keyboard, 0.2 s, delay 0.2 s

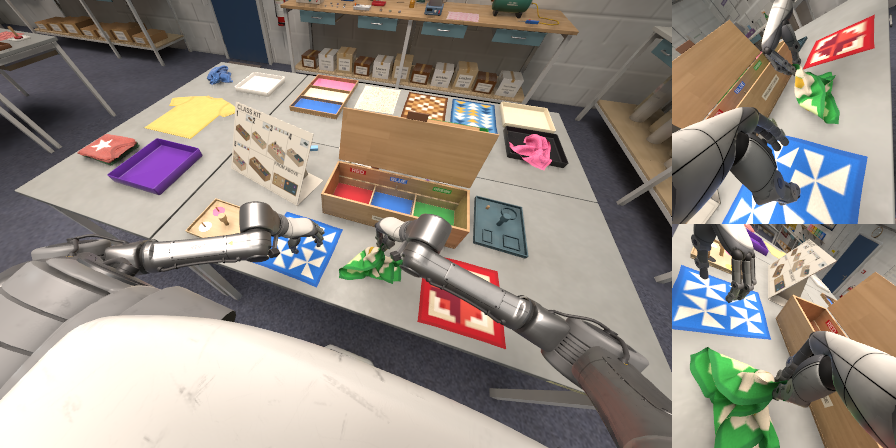R 152 642 370, 0 100 0, -49 1 87, 0, tips 17 40 136, 25 54 136, 7 54 137, -12 51 131. L -96 653 371, 0 100 0, -88 0 -48, 59, tips 12 -13 134, 25 -88 136, 7 -88 135, -11 -89 132. Base. Head 20 54. Camera 743, 0 82 58, 100 0 0

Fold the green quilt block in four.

R> d1 f1 w5 q3 thumb 0 0 1 L> d3 f2 s3 e1
